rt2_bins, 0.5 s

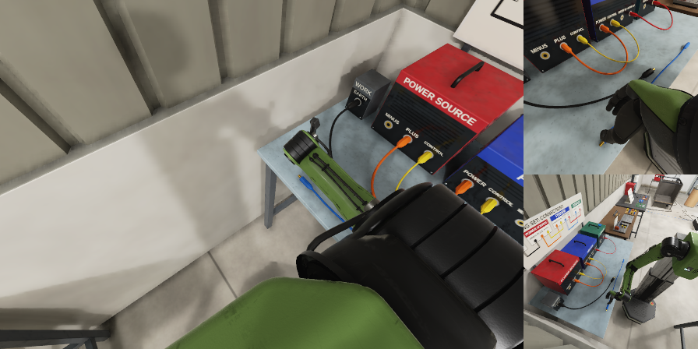R 387 -433 132, 50 -25 -83, -80 -49 -34, 39, tips 14 19 124, 24 74 125, 6 74 125, -10 40 66. Base. Head -33 58. Camera 108 -38 800, 44 -29 -85, -55 -84 0

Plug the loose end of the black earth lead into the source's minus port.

0 87 119 118 131 179 175 152 128 128 128 128 128 128 128 128 128 128 128 128 128 128 128 128 128
